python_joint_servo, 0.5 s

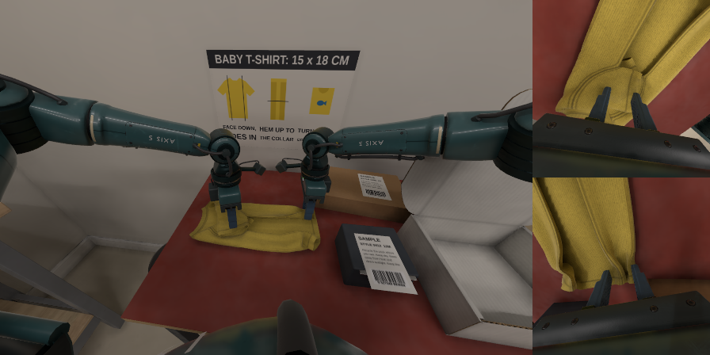R joints 106 17 -117 84 -66 73 -34, 479 -67 27, -10 0 -99, 99 5 -10, 34. L joints 112 34 -120 106 -71 72 -5, 417 141 38, -10 0 -99, -92 -37 9, 35. Torso joints 281. Base. Head 7 38. Camera 115 10 422, 78 9 -61, 12 -99 0
right.servo_j([1.851, 0.300, -2.047, 1.473, -1.157, 1.277, -0.599])
right.gripper.move(0.034)
left.servo_j([1.952, 0.594, -2.087, 1.852, -1.237, 1.257, -0.088])
left.gripper.move(0.035)
torso.move(0.281)
base.move(0.000, 0.000, 0.000)
head.move(0.120, 0.659)

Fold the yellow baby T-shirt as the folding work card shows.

right.servo_j([1.878, 0.342, -2.051, 1.599, -1.174, 1.253, -0.525])
right.gripper.move(0.027)
left.servo_j([1.969, 0.594, -2.076, 1.950, -1.243, 1.244, 0.006])
